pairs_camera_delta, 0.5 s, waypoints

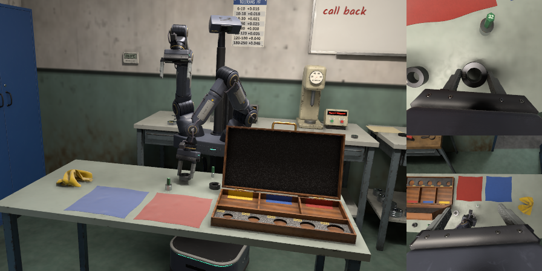R -127 -267 1510, -7 96 -27, -100 -5 7, 110. L -88 193 1665, -15 99 1, -87 -14 46, 60. Base. Camera 636, 3 -97 -24

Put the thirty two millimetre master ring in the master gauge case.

R: position x=+1 y=+0 z=+0 rotation rx=+0.0 ry=+0.0 rz=+0.1 | L: position x=+96 y=-176 z=-4 rotation rx=+0.0 ry=-0.9 rz=+0.0 grip=-10
